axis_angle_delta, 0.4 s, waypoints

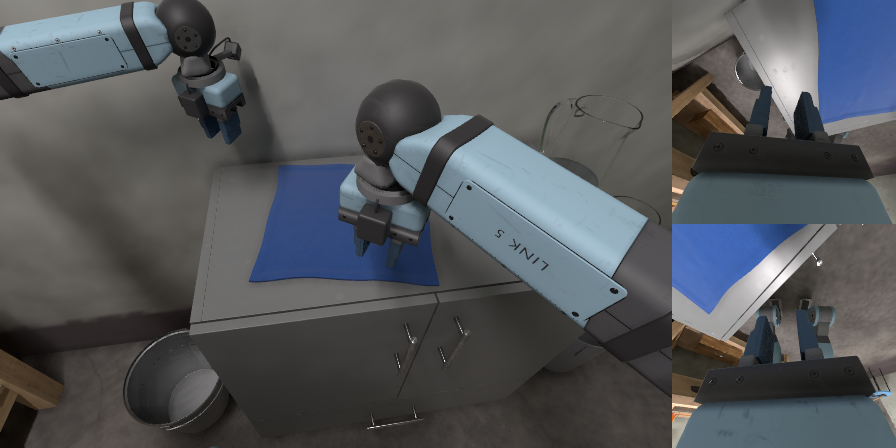R 547 72 955, 0 0 -100, 19 -98 0, 30. L 602 438 962, 11 5 -99, 19 -98 -2, 30. Camera 290 -48 1291, 55 41 -73, 60 -80 0

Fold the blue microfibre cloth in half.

right position: -4.8 13.8 -6.7; rotation: 0.03 -0.01 1.00 16.3
left position: 8.1 -1.9 -7.4; rotation: 0.16 -0.53 0.84 18.3
